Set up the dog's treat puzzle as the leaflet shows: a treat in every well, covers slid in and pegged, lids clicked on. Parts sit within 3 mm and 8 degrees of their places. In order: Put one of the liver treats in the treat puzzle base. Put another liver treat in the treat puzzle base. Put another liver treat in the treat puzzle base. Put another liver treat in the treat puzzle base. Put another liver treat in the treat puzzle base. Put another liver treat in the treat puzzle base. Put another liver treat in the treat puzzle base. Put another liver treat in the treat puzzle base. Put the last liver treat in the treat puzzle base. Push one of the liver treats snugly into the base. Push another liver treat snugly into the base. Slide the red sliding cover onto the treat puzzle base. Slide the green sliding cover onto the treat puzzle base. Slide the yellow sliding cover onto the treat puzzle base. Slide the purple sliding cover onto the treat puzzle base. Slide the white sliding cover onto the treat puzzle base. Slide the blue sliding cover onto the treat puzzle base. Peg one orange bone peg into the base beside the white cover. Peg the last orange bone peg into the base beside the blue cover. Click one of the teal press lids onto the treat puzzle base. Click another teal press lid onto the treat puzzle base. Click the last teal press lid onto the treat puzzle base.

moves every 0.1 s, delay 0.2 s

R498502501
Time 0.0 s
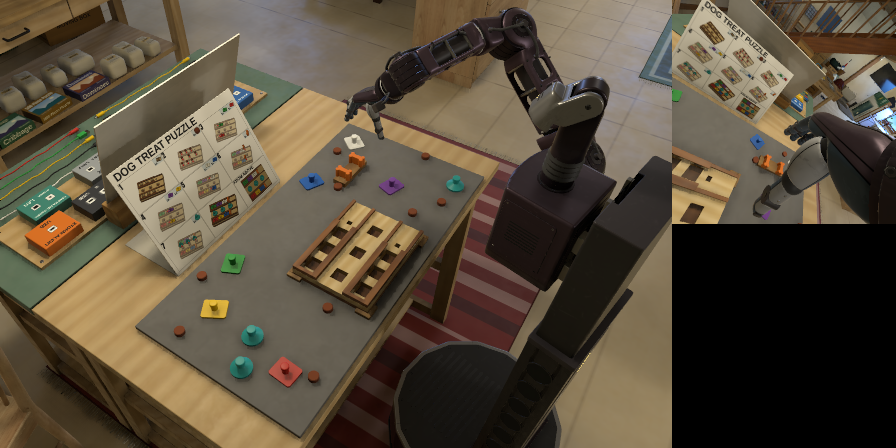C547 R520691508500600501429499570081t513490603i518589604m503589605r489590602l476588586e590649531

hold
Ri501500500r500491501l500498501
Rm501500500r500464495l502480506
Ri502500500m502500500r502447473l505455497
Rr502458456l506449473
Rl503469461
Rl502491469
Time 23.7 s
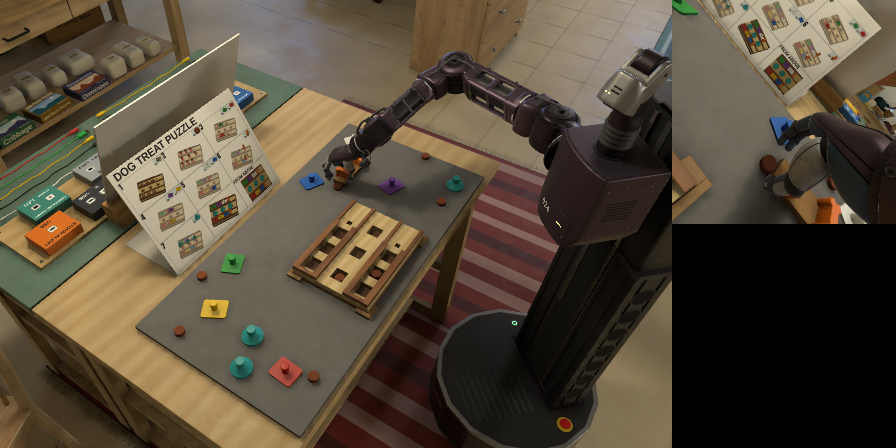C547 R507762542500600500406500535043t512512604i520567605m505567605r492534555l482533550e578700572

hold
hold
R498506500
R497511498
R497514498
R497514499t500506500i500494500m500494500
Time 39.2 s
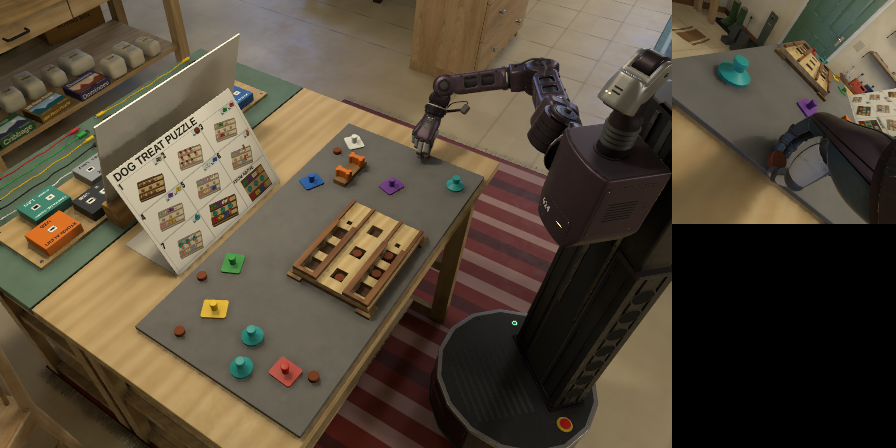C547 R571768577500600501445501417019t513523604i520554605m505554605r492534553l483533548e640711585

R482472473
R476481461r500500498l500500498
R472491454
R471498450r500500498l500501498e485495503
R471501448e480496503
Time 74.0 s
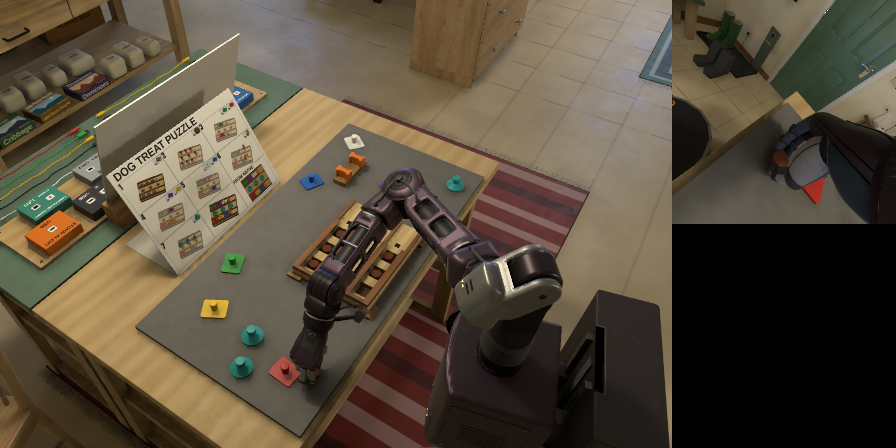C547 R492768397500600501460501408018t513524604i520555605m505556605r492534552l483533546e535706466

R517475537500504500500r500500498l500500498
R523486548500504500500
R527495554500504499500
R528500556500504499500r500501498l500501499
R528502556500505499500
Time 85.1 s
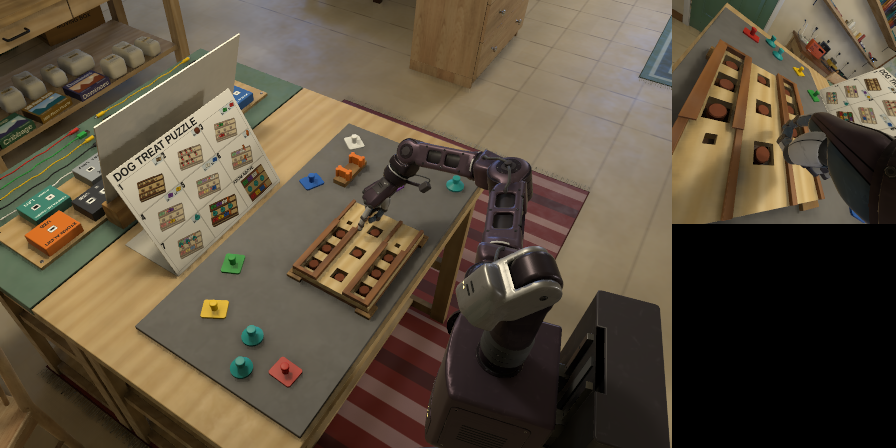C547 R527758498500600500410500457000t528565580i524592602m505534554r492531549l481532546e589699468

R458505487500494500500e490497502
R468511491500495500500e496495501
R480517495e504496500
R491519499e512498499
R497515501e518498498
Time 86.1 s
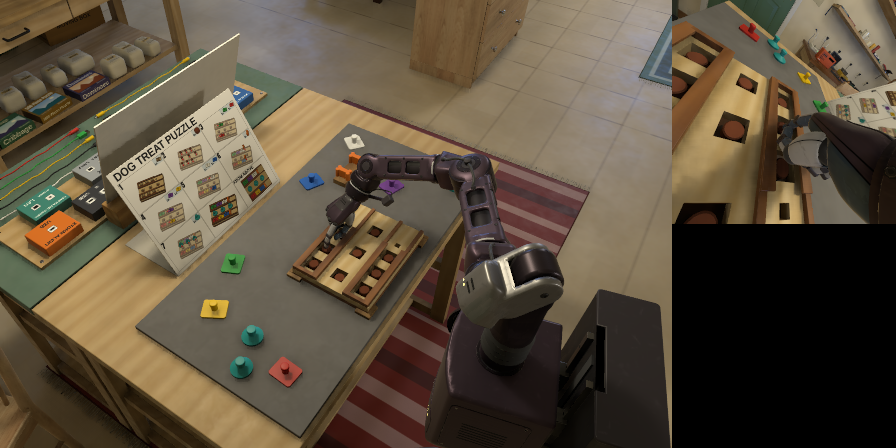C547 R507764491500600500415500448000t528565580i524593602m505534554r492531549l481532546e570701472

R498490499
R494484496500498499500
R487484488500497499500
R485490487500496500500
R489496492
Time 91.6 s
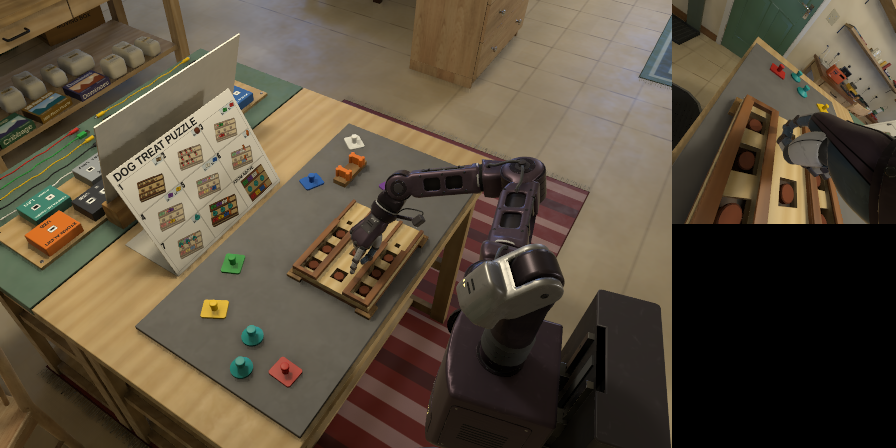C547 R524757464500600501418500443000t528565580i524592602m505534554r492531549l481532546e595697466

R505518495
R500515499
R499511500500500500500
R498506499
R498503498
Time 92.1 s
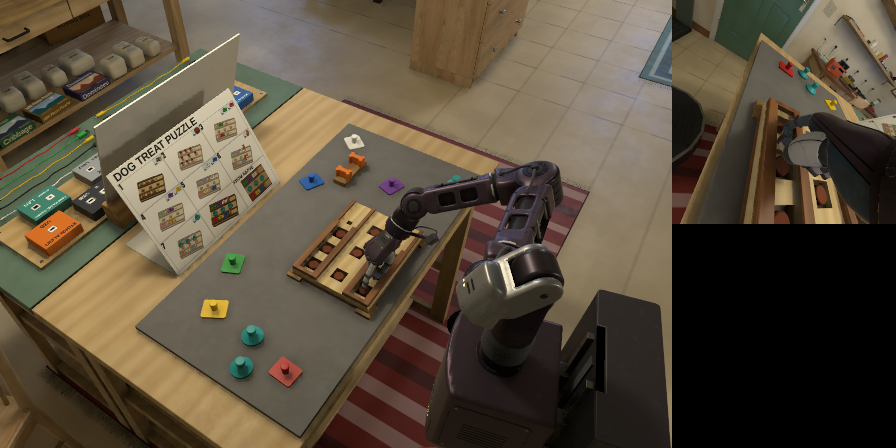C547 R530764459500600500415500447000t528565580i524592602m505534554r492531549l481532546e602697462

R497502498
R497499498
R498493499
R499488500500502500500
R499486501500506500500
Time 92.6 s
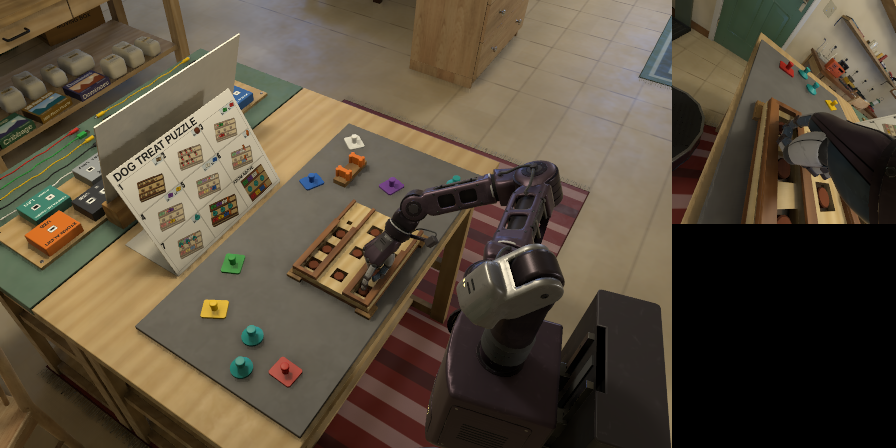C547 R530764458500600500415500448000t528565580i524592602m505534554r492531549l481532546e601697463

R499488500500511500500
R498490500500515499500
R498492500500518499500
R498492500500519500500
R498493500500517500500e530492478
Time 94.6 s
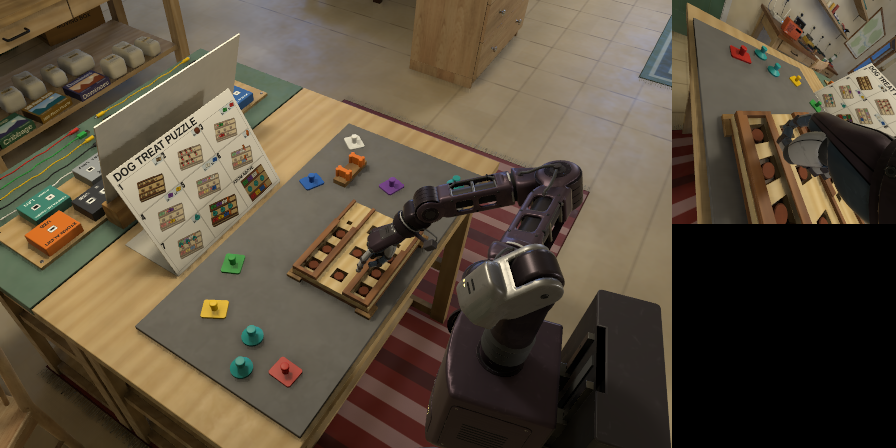C547 R530754458500600500400500490000t528565580i524592602m505534554r492531549l481532546e609692458

hold
R498501500t499495506i499500500m500499503
Rt497477519i498499501m500501521r500501501
Rt492448526i497498502m500522544r500500501l501500501
Rt489437518i497497502m500550546r500501504
Rt488448505m501549528l501501503
Rt492469497m501535507l500501503
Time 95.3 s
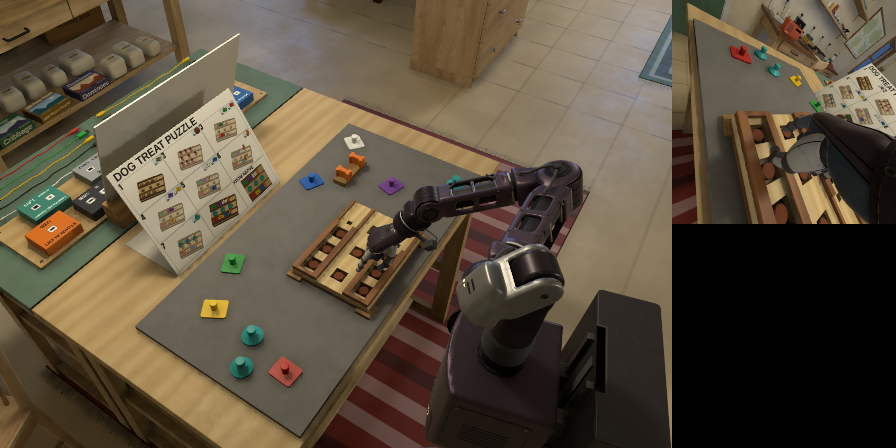C547 R530753458500600500400500490023t523532604i522592603m504542589r492532550l482532547e609692458

Rm501516499
Rr500501501
R498501499500499499500t499506501i499495501m500494500r500501502
R496498497500497499500t499515501i500488501m500488500
R493495493500494500500t499515501i500487501m500488500
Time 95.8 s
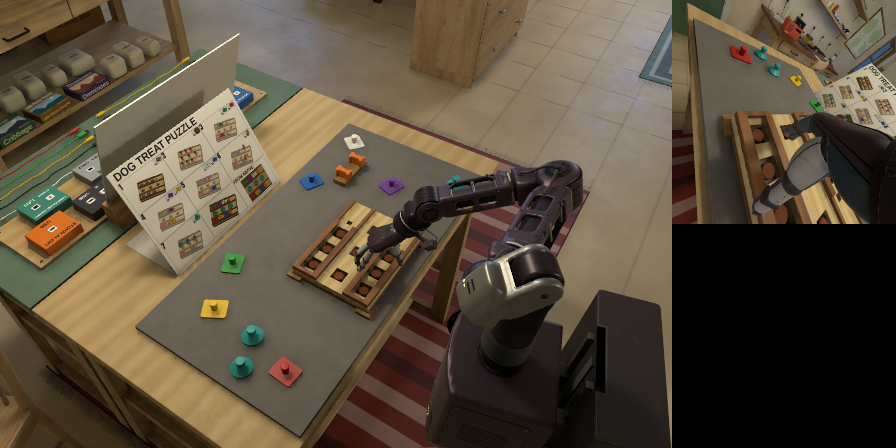C547 R530753458500600500400500490081t513490603i520589604m506589605r492533554l482533550e609692458

R486494486500489500500t500511500i500489500m500488500
R479495480500485500500t500511500i500489500m500488500
R475498476500481499500t500510500i500490500m500488500
R473499475500480499500t500504500i500494500m500495500
R475501474500480500500t500503500i500495500m500496500
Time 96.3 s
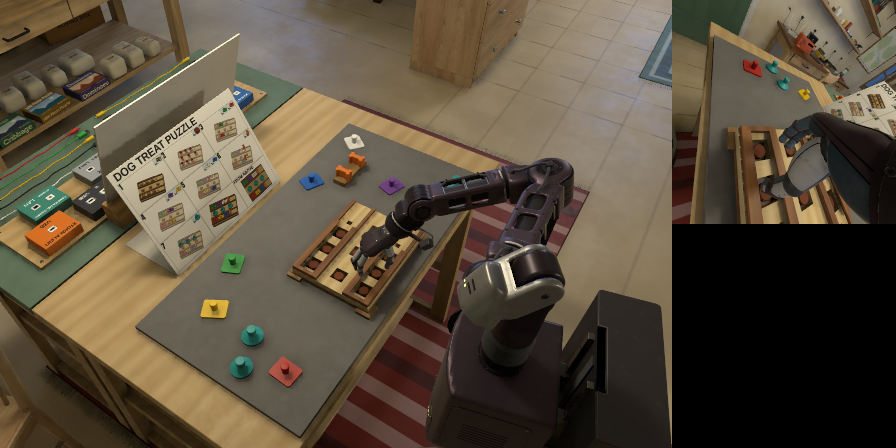C547 R525751452500600500403500474046t513510605i520570606m505569605r492533555l482533550e605693460

R475501474500480500500i500499500m500499500
R475501473500480500500t500506499i500497499m500496499r500500499l501500499
R474500474500480500500t500502500m500499500r500501500l501500500
R474501474500480500500i500499500
R475501475500480500500r500500501l500500501
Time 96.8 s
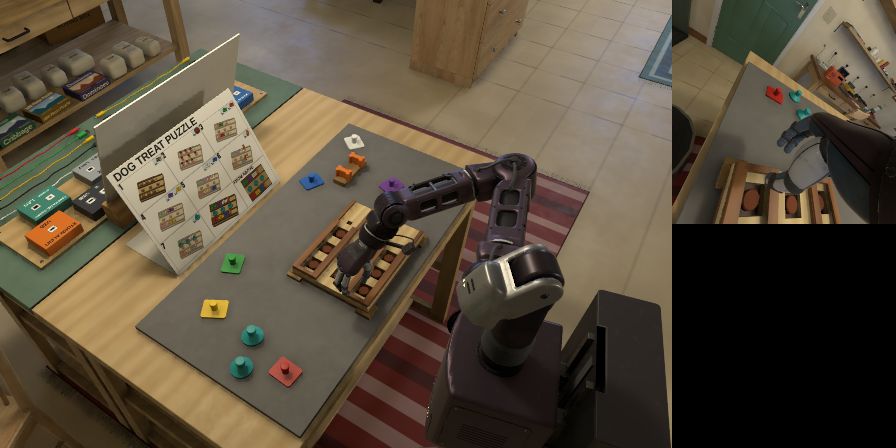C547 R513750440500600501417501444033t513517604i520563605m505562605r492534555l482533549e590696468

R475501475500480500500t500499500
R475501475500480500500
R475501474500480500500
R475501474500480500500e474500501
R475501474500480500500
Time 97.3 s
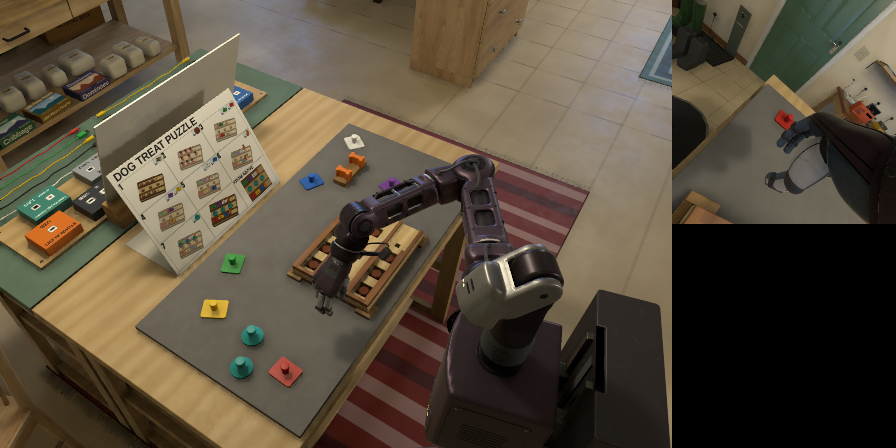C547 R500750425500600501444501417034t512516605i520563605m505562605r492534556l482533550e566702472

R475501474500480500500
R475501474500480500500
R474501475500480500500
R474501475500480500500
R474503474500480500500
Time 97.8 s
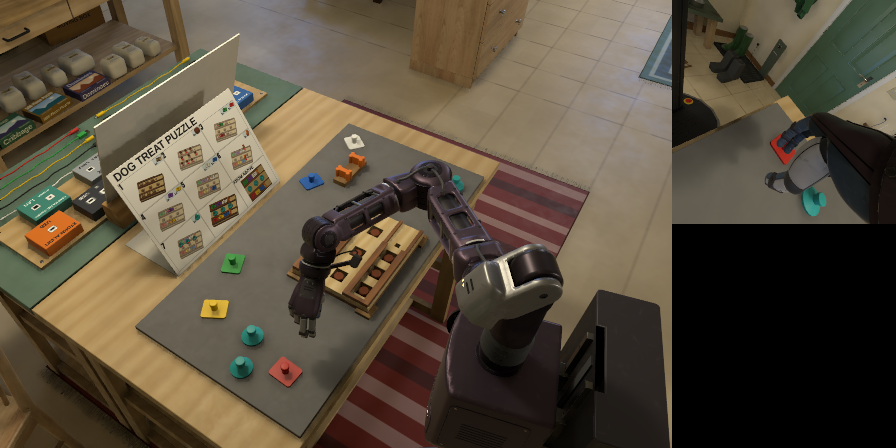C547 R490750414500600501472501404034t512516605i520563605m505562605r492534556l482533550e548704470

R474505473500481500500
R475509475500481500500e470499486
R479513480500483500500
R484517486500485500500
R490519492500488500500
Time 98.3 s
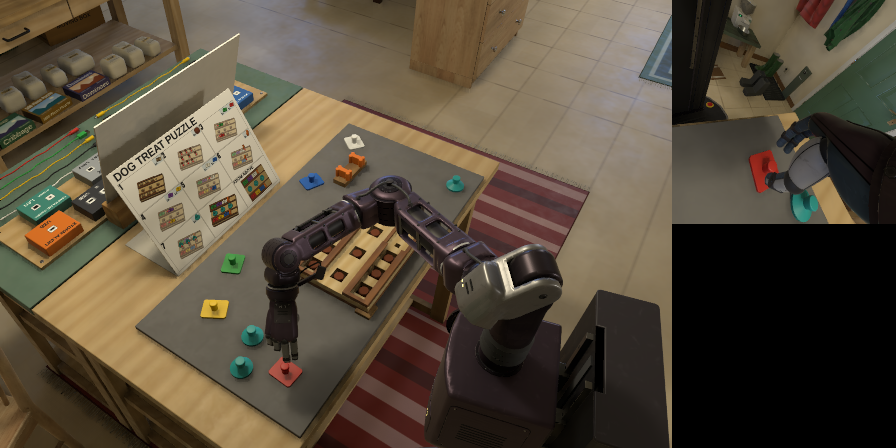C547 R479752401500600500505500400034t512516605i520563605m505562605r492534556l482533550e527708462

R493519496500491501500
R496513498
hold
R497502500
hold
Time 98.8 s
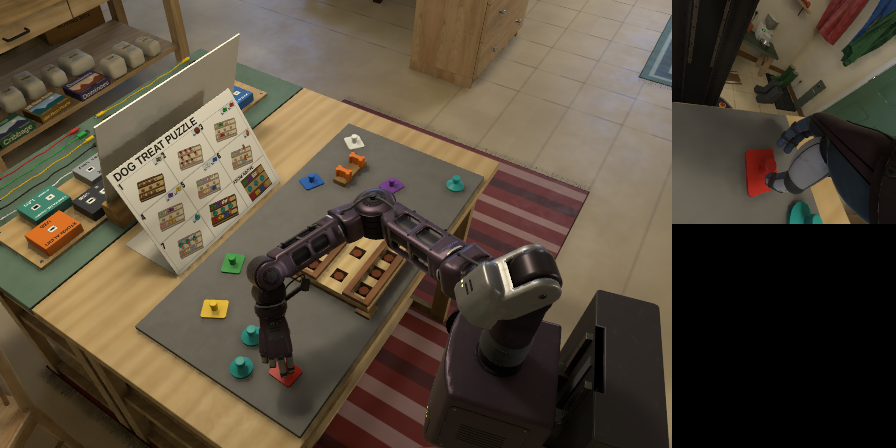C547 R476759398499600500520500402034t512516605i520563605m505562605r492534556l482533550e519712456

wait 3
R496502501
hold
hold
R496501500
hold
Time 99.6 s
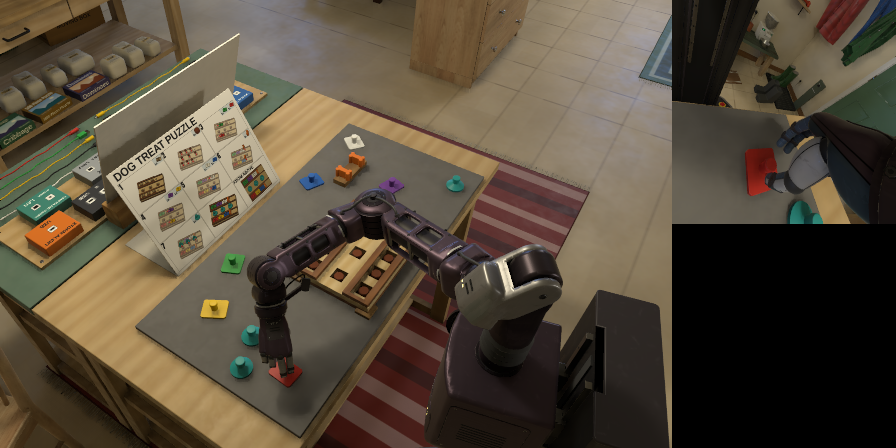C547 R476759398499600500520500402034t512516605i520563605m505562605r492534556l482533550e519712456

hold
R496507500
R496513499
R496517499
R496516500t500506500i500495500m500495500
R497512501
R497507501t500506500i500494500m500495500
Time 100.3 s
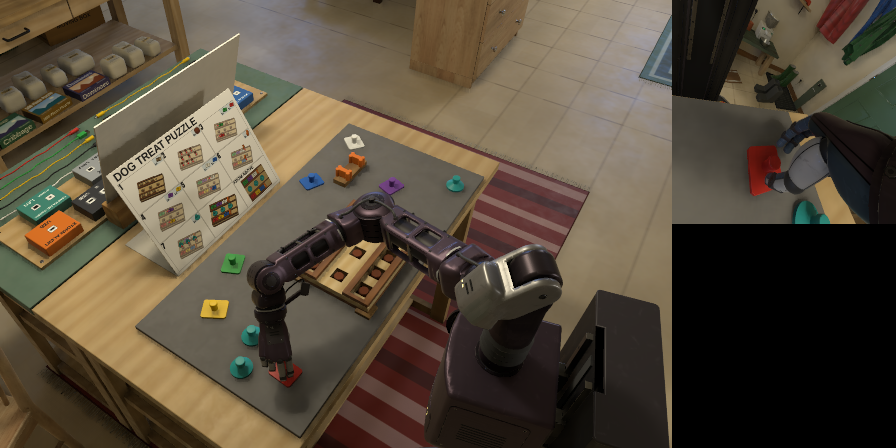C547 R476763398499600500520500402034t512516605i520563605m505562605r492534556l482533550e519714455

R497504500t500505500i500494500m500495500
Rt500505500i500494500m500495500
Rt500505500i500494500m500495500
Rt500505500i500494500m500495500
Rt500501500i500499500m500495500
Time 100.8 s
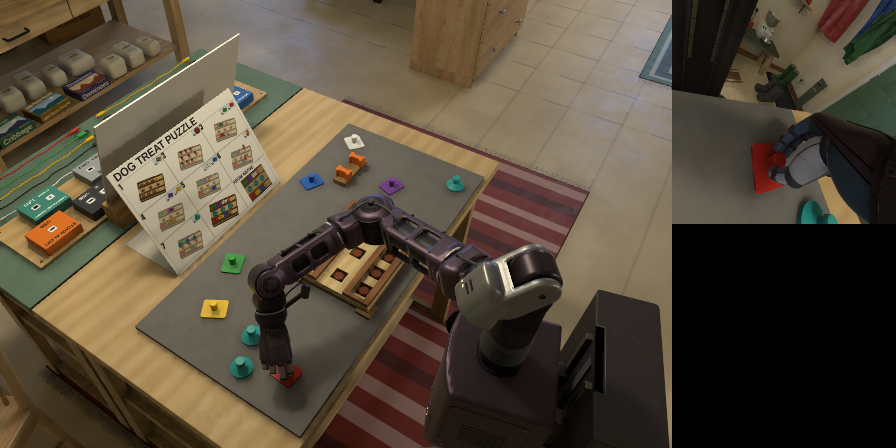C547 R476765398499600500520500402016t513525605i520553606m505554605r492534556l482533550e519715455

R497500501t500506498i499497499m500498499r500500499l500500499
R497491502501503499500t501515495i498493497m499495497r500500498l500500498
R499479505500507499500t502517494i499492497m499495496r500500497
R507471513500513500500m500494497l501500498e532475526
R516469523500517500500i499492497m500493497r500500498l501501498e546473532
R525478535500519500500t502515495i498491497r500500498e560475534
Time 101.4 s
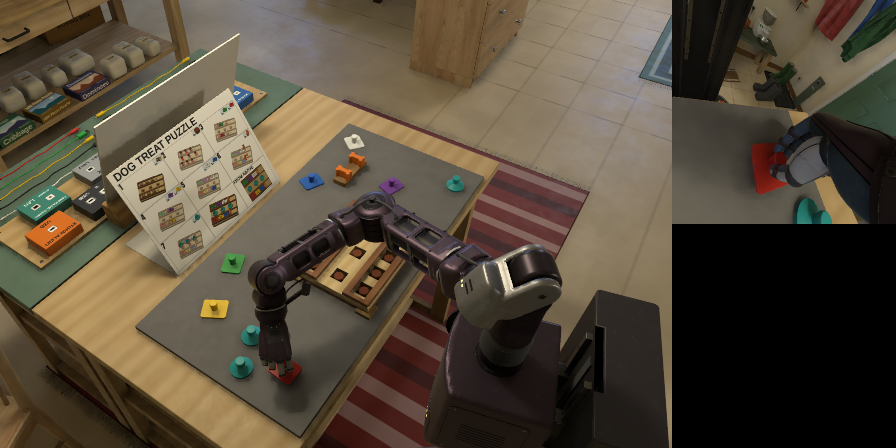C547 R476761398500600501516501401012t512527604i520551605m505551605r492534554l482533549e520713456

R530488543500520499500t502517494i498490497m500492497r500500498l500500498
R533498547500520499500t502519493i498489496m500491496r500500498l500500498
R534502547500520499500t503520492i497488496m500490496r500500498
R534502545500520499500r500500498l500500498
R533500545500521499500r500500498
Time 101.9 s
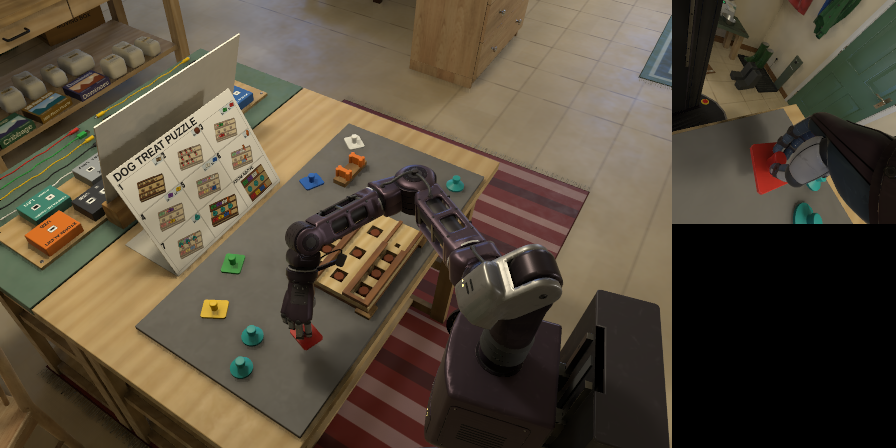C547 R489751415500600501484501401011t512528604i521551605m506551605r492534551l482533546e543705469

R533500546500521499500r500501498l500501498
R534500547500521500500
R535501546500520500500
R535501546500521500500
R535501546500521499500r499501499l500501500
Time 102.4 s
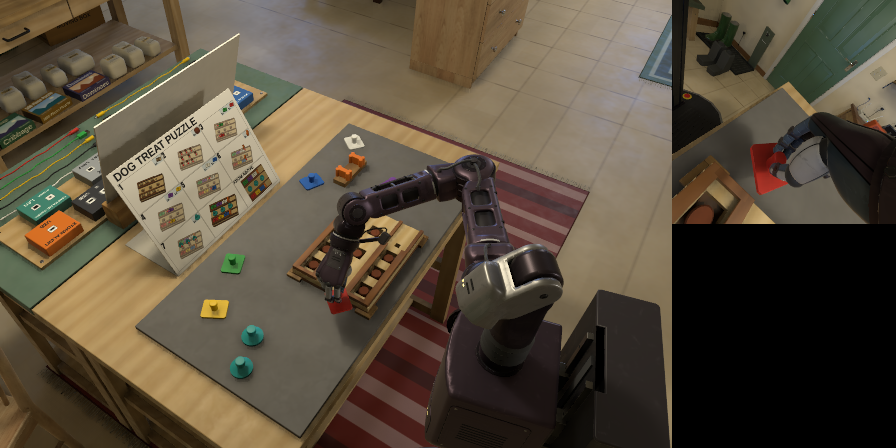C547 R507751437500600500451500413011t513528604i520551606m506551605r492534548l482534543e573701472

R534502548500521499500e564484475
R534502547501520499500e560487472
R534502547500520500500
R535502546500520499500
R535500547500521499500
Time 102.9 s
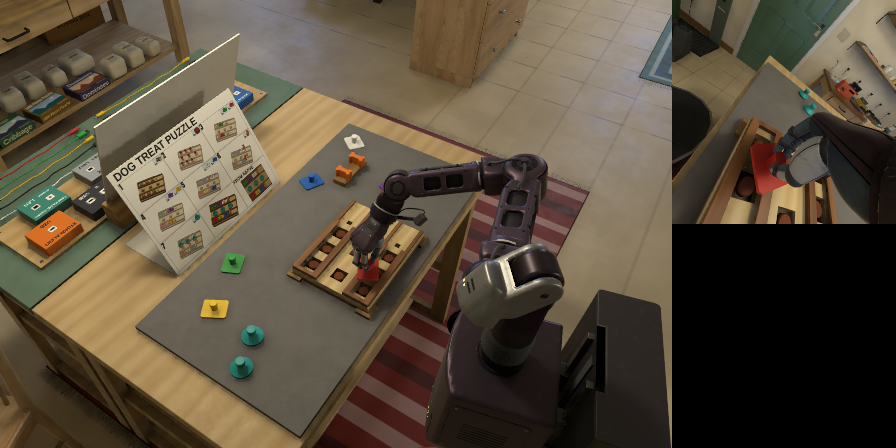C547 R524751460500600500424500435011t513528604i520551606m506551605r491535547l482535543e596695465

R534501547501521499500
R532503544501519500500
R524508535501515500500
R515511523500511499500
R506510512
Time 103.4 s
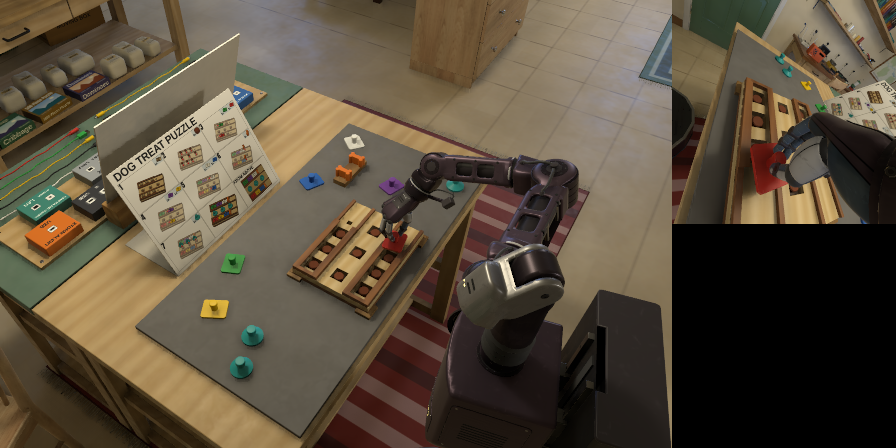C547 R542752482500600500407500464011t513528604i520551606m506551605r491535547l482535543e608692458

R501506504
R498503501501500500500
hold
hold
R499500500
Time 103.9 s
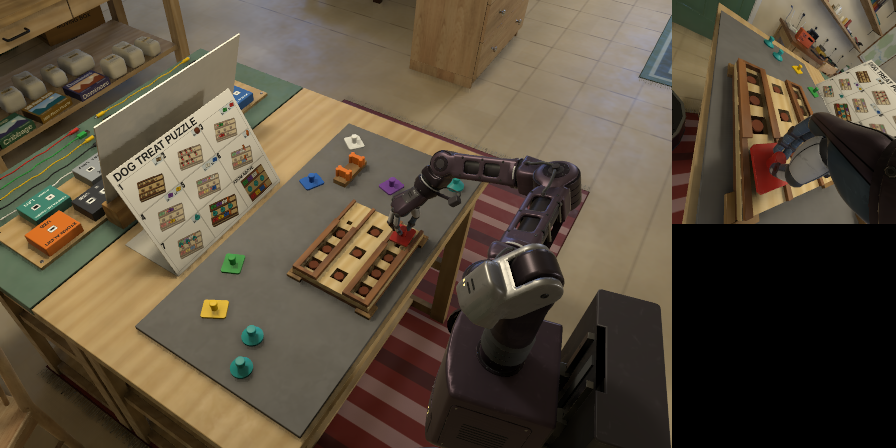C547 R546755488500600500404500473011t513528604i520551606m506551605r491535547l482535543e609693458

hold
R500500500501501504500
R502501500503504511500
R503502500503505513500
R502505499502503509500
R500506499
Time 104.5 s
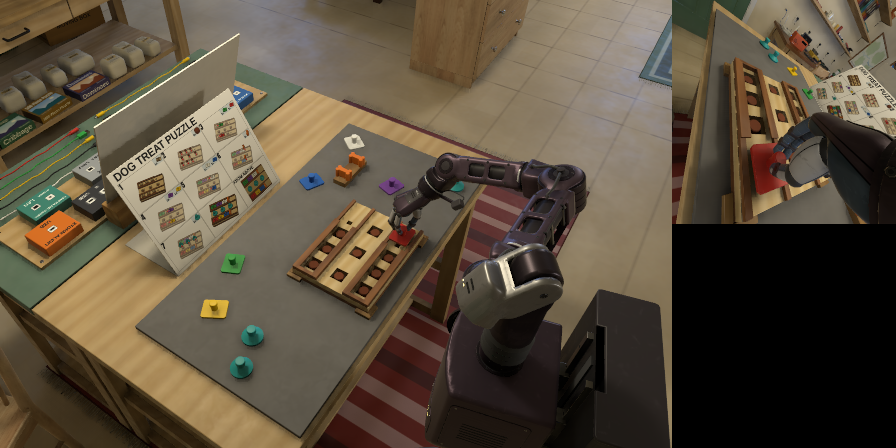C547 R547755488492600503403492476011t513528604i520551606m506551605r491535547l482535543e611693456

R499505498500500499500
R499504498497500495500
R496505500494500490500
R494505501493500489500
R494504501t501513496i499491497m499493497r500501500
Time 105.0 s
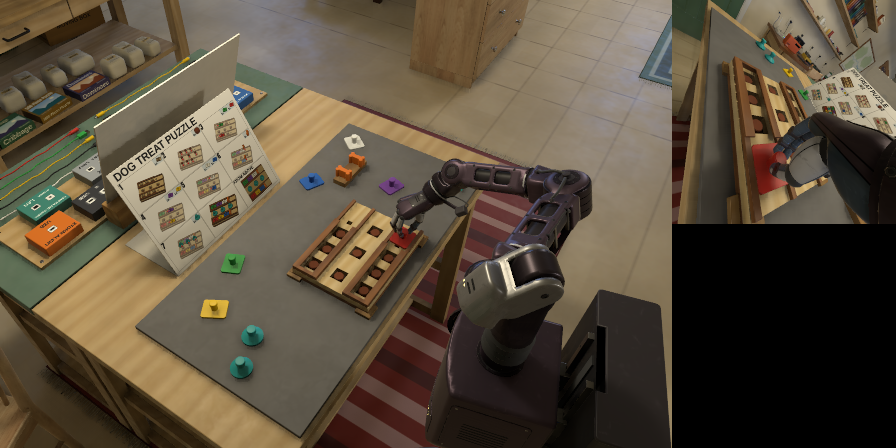C547 R547757487490599501403491478011t513528604i520551606m506551605r491535547l482535543e614695454

hold
hold
hold
hold
hold
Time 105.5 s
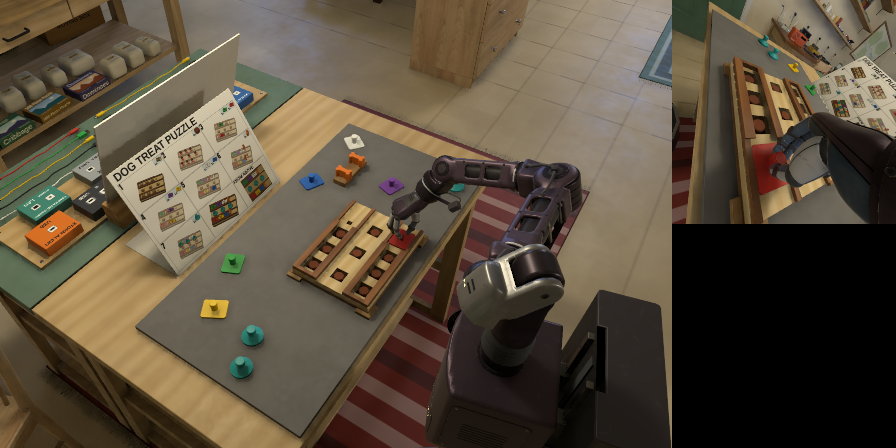C547 R546758487498600496402497478011t512527604i521550606m505551605r491536547l482535543e609694458

hold
R494501495
R489501489
R483501480
R479501473
R474501465
R471502459t502517494i498491496
R468502457t502519493i498490496m500493497
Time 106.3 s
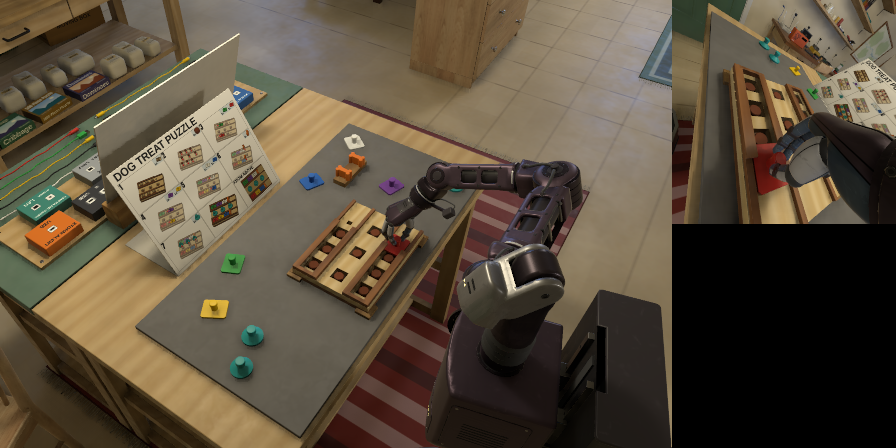C547 R541758481498600497402497478011t512527605i520550606m505550605r491536547l482535543e609692458

R468502457t503521492i498489496m500492497
R469502458e503491497
R470502458t502521492
R475502465
R480502473
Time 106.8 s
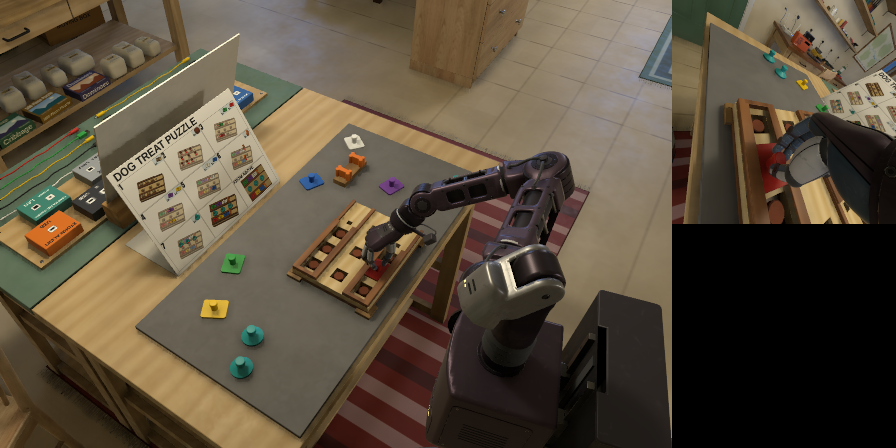C547 R528758460498600497402497478010t513527604i521549605m505550605r491536547l482535543e603689461

R487502483
R491502488
R494502493
R496502497
R497502499
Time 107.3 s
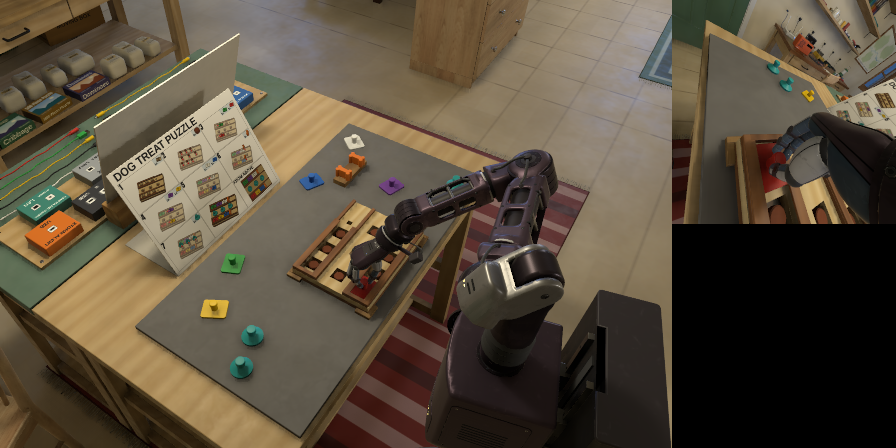C547 R520758449498600497402497478010t513527604i521550605m505550605r491536547l482535543e597691465

hold
hold
Rt501511497i498495498m500496498
R498501500t500501500i500500501m500500501
Rt500498500i500502500m500502500
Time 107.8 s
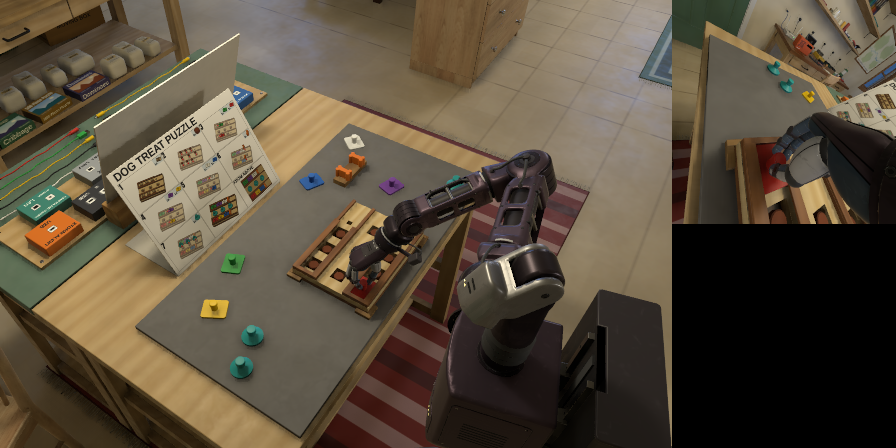C547 R520758448498600497402497478010t513527604i521549605m505550605r491536547l482535543e597692465

R497500500t500497500i501504500m500504500
R494492501500501499500t500491499i501512499m500511499r500500501l500500501
R488483504500503499500t500489499i499512500m500511500r500499504l500498504
R473480509500505499500t500492499r500499503l500499503
R457483514501507499500t500498500r500499505l501498504
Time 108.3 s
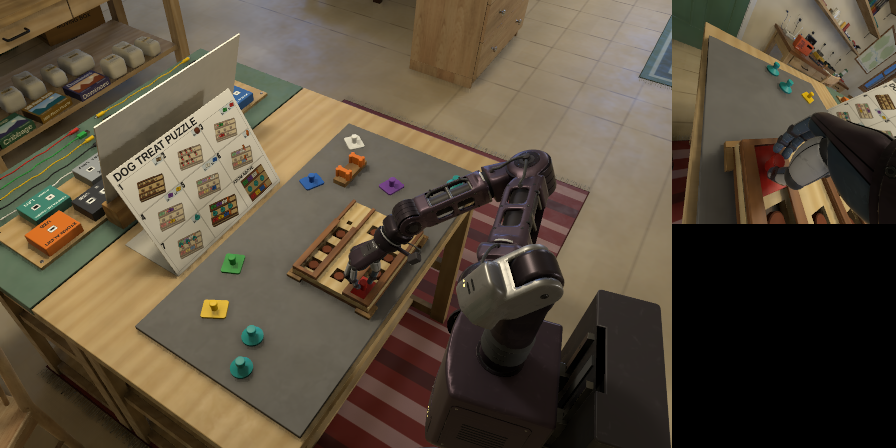C547 R519756448498600496402497478021t512521605i522555606m505555605r491536547l482535543e597691465

R444491517501508499500r500500503l501499503
R438497519501509499500
R437501520501509500500t500501500r500500502
R438501521501509500500l500500501
R439500520502509500500l500500501
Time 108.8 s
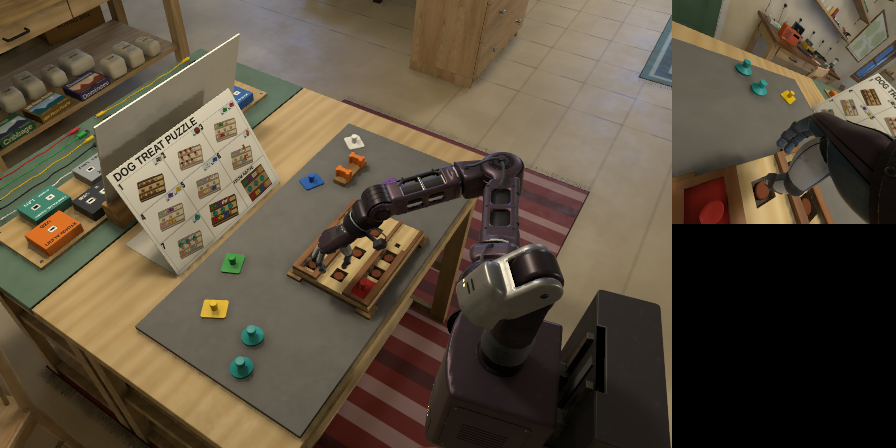C547 R499749454500600497401499490035t513515604i520563606m505563605r491535553l482533549e581699470

R438500519502510500500r500499501e465504501
R437500520502510500500e463502498
R436500522502509500500
R436502522502509500500
R436504523502509501500
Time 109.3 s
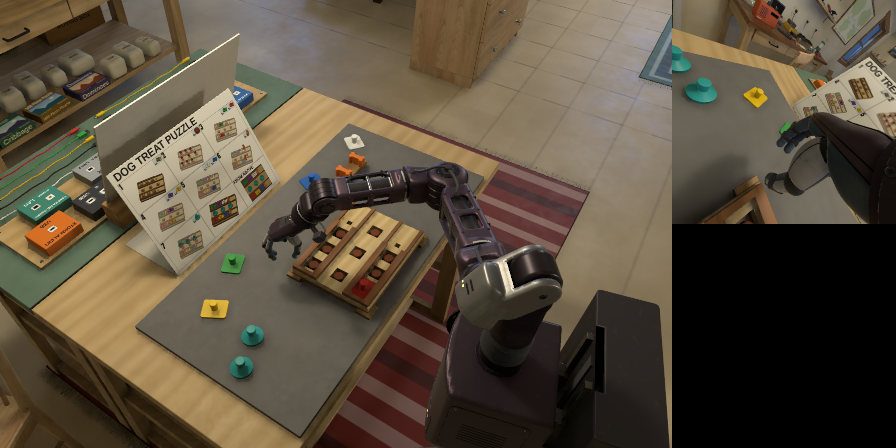C547 R470749463500600498400500505035t513515604i520563606m505563605r492534555l482533550e554707471

R441512522502510501500
R447520519502509501500
R463527514502507500500
R478528511502505500500
R490520509
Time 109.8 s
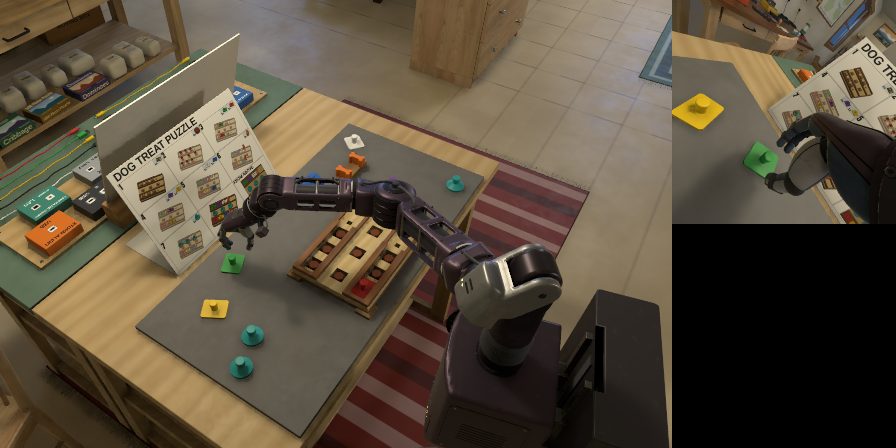C547 R443752471501600499402501519035t513515604i520563606m505563605r492534555l482533550e526711461

R494510507
hold
hold
hold
R494507503
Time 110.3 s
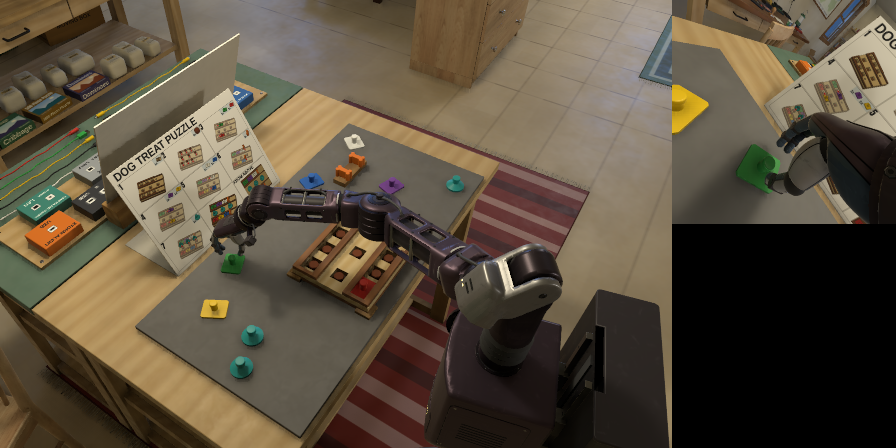C547 R439760473501600500403500524035t513515604i520563606m505563605r492534555l482533550e521714456

R494511504
R494515504
R494515504t500505500i500494500m500495500
R494512503
R494508503i500494500m500495500
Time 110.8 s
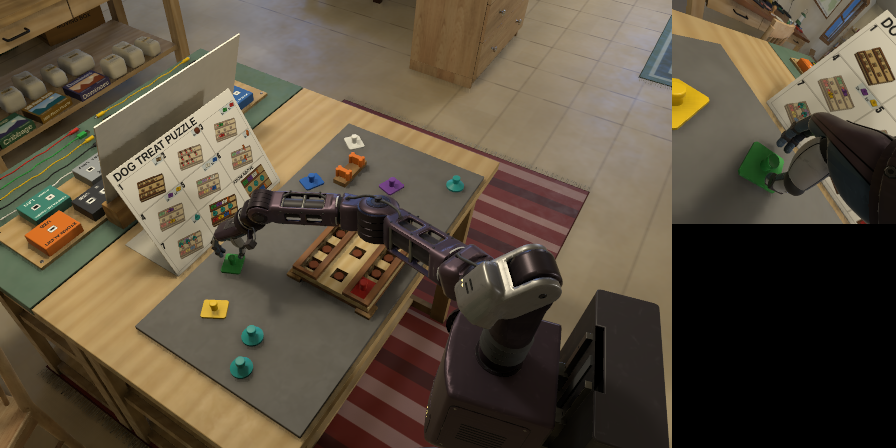C547 R439763474501600500403500524035t513515604i520563606m505563605r492534555l482533550e520716456

Rt500504500i500494500m500495500
R495503504i500494500m500495500
Rt500504500i500494500m500495500
Rt500504500i500494500m500495500
Rt500504500m500495500
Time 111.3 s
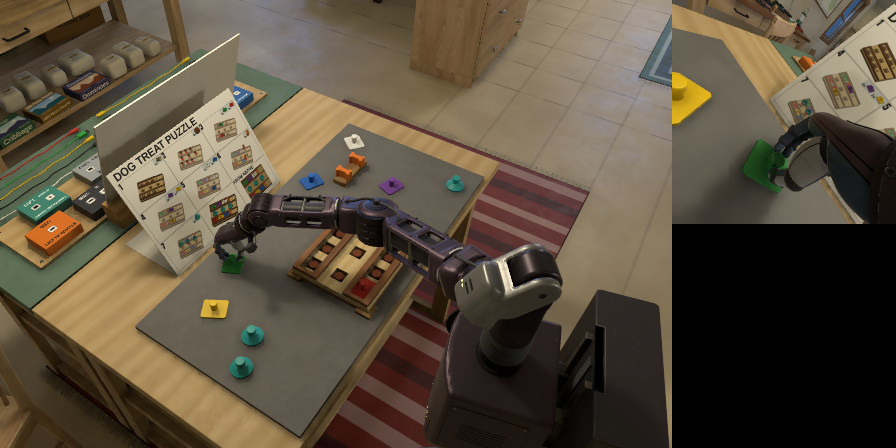C547 R439765474500600500403500524019t513522604i520553606m505554605r492534555l482533550e520717455

R494500503t500502500i499496499m500499500
R495490503500501500500t501510497i498493497m500497498r500500499l500500499
R499479503500503500500t502518494i498490496m499494497r500500497l501500498
R511469509500505500500t503520492i498489495m499493496e541476530
R526469515499507500500t503520493i497486495m500493497l501500498
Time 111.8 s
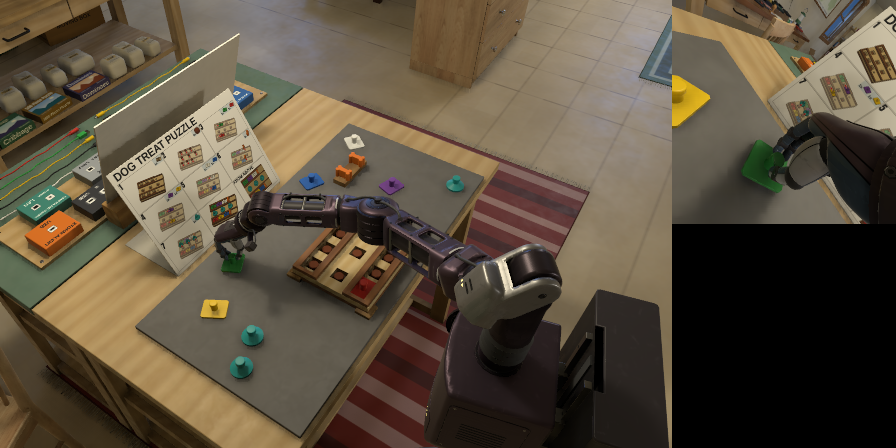C547 R439762474500600501403500525012t512525604i520550606m505549604r492534555l482533549e520717456

R542478522499508500500i497485495r500500498l500500498
R551489525499508500500t503518494i497484494m500495498r500500498
R556497527500508499500r500500498l500500498
R555500527500508499500
R555502526499508499500t505519493r500500498l501501498
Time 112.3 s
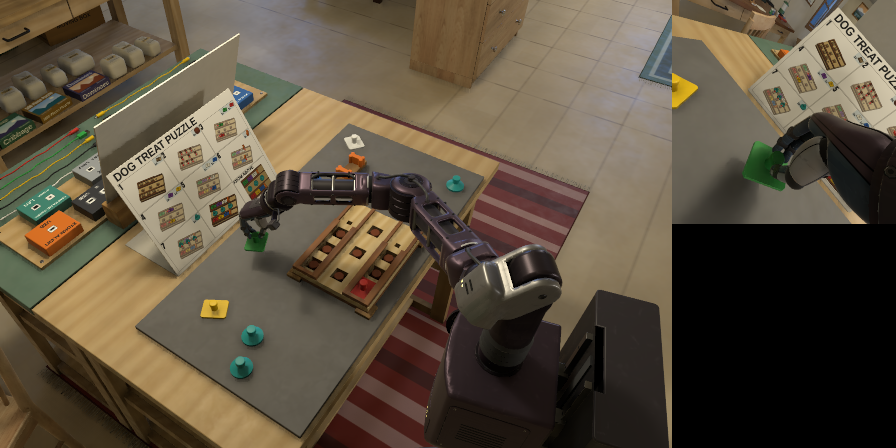C547 R460751483500600501407499537009t511527604i521550606m505547603r492534551l482533546e543709468

R554502526499508500500
R555502527499509500500
R554501527500509499500t504516495i497487495m500497499r500501498l500501499
R555500526500508499500t504513497i497488496m500499500
R556500526500508499500t504513496l499501499
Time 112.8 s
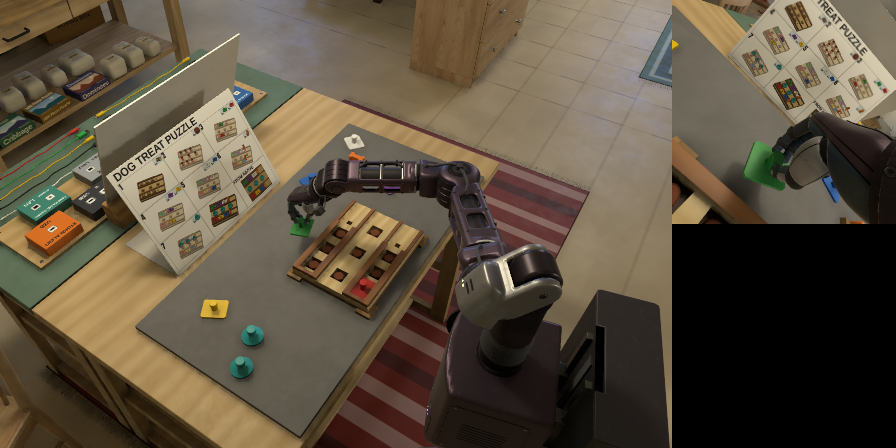C547 R485752494500600500413500549009t512526604i521550606m505546603r492534549l483534544e563706472

R555502526499508500500m500498499r500501499
R550504525500508500500t504513496
R538508519500507500500
R524511513500505499500
R510510507
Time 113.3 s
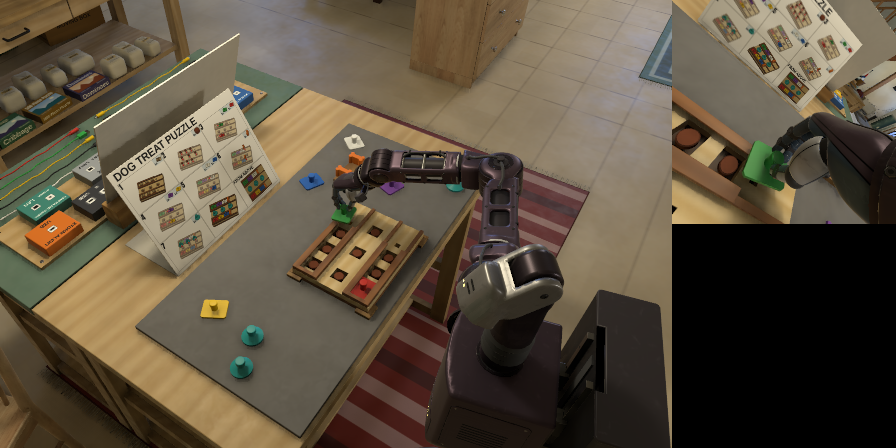C547 R511752506500600500420500561010t512526604i521550606m505547604r492535547l481535543e584698470

R502507504
R499503501
Rt504513496i496487495r499501500
hold
hold
